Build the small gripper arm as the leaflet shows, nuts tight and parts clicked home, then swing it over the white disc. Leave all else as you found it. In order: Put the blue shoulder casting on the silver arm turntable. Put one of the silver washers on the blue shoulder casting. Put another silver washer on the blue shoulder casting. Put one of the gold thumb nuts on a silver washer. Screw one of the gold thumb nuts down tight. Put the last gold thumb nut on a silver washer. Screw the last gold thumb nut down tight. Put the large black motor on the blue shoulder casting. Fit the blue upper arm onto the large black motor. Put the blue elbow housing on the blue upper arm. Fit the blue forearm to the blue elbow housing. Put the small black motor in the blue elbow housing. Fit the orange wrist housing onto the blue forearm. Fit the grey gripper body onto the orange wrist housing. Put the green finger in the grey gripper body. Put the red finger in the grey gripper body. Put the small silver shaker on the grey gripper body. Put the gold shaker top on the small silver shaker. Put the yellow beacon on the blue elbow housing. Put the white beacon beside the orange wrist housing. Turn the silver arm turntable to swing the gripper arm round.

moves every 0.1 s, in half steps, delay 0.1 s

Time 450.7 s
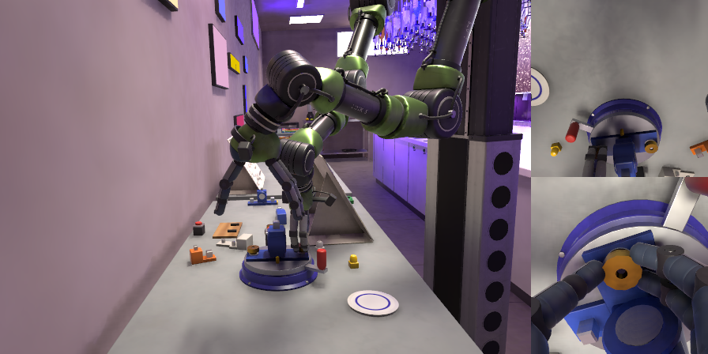C510 R519588480502600500471500404020t500481645i512516647m488519647e556495529 L494549420501600501404500529126t500575645i512426647m488426647e584512457

hold
Rt500506498i500496498m500495498
Rt500499500i500499500m500499500
Rt500498500i500501500m500501500
Rt500497500i500503500m500503500
Rt500497500i500504500m500504500
Rt500496500i500504500m500504500
Rt500498500i500503500m500502500
Rt500499500i500503500
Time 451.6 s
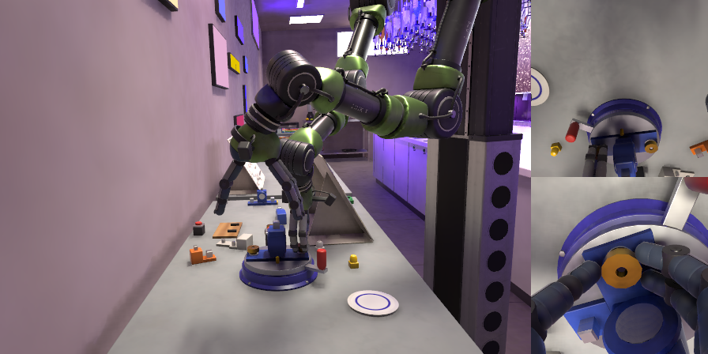C510 R518587480501600500471500404030t500476646i512521647m488524647e556495529 L493549420501600501404500529126t500575645i512426647m488426647e584512457

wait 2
Rm500499500
hold
R501498502500492500500
R501498502500476500500
R501498502500462500500
R503500503500454500500
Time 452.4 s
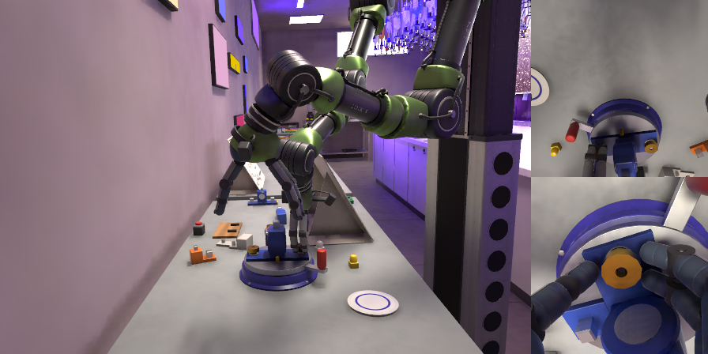C510 R518588480502600500478500403031t500476646i512523647m488524647e556495529 L493549420501600501404500529126t500575645i512426647m488426647e584512457

R503500503498450501500
R504500505498450501500
R502498506501450502500
R501496504501450502500
R501496502501450502500
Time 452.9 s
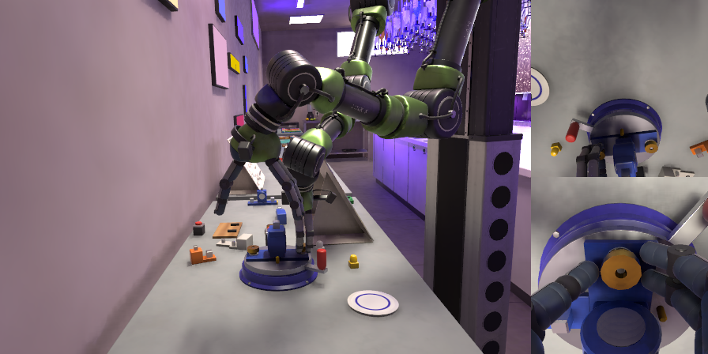C510 R518588480502600500512500401031t500476646i512523647m488523647e561500533 L494549420501600501404500529126t500575645i512426647m488426647e584512457

R501498502500450500500
R501498502500450500500
R503498503500450500500
R503500503501460502500
R503498503499474502500
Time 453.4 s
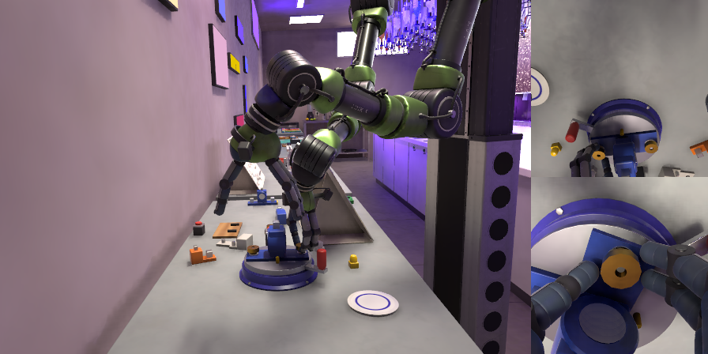C510 R518587480502600501543500410031t500476646i512523647m488523647e564503536 L493549420501600501404500529126t500575645i512426647m488426647e584512457

hold
R501498502
hold
hold
Rt500505500i500495500m500495500
Ri500494500m500494500
